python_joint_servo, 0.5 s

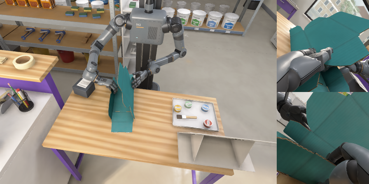R joints 19 44 -12 91 105 -75 -69, 547 -189 828, 6 43 -90, 12 89 44, 11, tips 17 34 123, 25 61 124, 6 61 125, -14 60 121. L joints -13 25 -49 118 -5 -6 96, 406 -82 862, 7 -99 -14, -100 -7 -1, 46, tips 71 -88 86, 33 -143 96, 6 -156 98, -22 -148 93. Torso joints 612. Base. Camera 1391 76 1752, -68 -6 -73, -13 99 3
right.servo_j([0.335, 0.762, -0.213, 1.595, 1.832, -1.308, -1.213])
right.gripper.move(0.011)
right.move_thumb(0.017, 0.034, 0.123)
right.move_index(0.025, 0.061, 0.124)
right.move_middle(0.006, 0.061, 0.125)
right.move_ring(-0.014, 0.060, 0.121)
left.servo_j([-0.225, 0.434, -0.862, 2.051, -0.093, -0.110, 1.682])
left.gripper.move(0.046)
left.move_thumb(0.071, -0.088, 0.086)
left.move_index(0.033, -0.143, 0.096)
left.move_middle(0.006, -0.156, 0.098)
left.move_ring(-0.022, -0.148, 0.093)
torso.move(0.612)
base.move(0.000, 0.000, 0.000)

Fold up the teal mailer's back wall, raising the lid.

right.servo_j([0.335, 0.762, -0.214, 1.595, 1.831, -1.306, -1.212])
right.move_thumb(0.016, 0.034, 0.122)
right.move_ring(-0.014, 0.059, 0.120)
left.servo_j([-0.241, 0.456, -0.844, 2.011, 0.061, 0.112, 1.771])
left.gripper.move(0.044)
left.move_index(0.034, -0.145, 0.093)
left.move_ring(-0.022, -0.147, 0.093)
